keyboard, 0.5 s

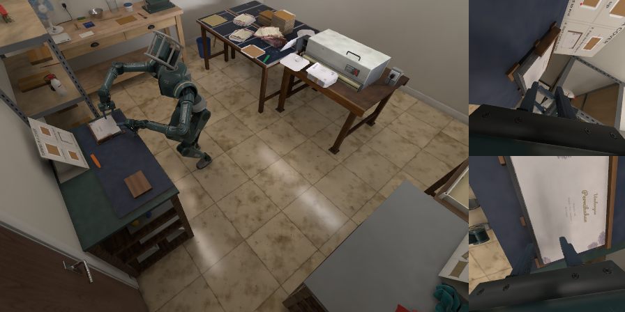R -983 1285 1365, -16 98 -12, -77 -20 -60, 50. L -848 1258 1232, -96 24 15, -27 -94 -21, 34. Base. Camera 1358, 0 80 60, 100 0 0

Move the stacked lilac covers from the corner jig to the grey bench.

R> f31 e1
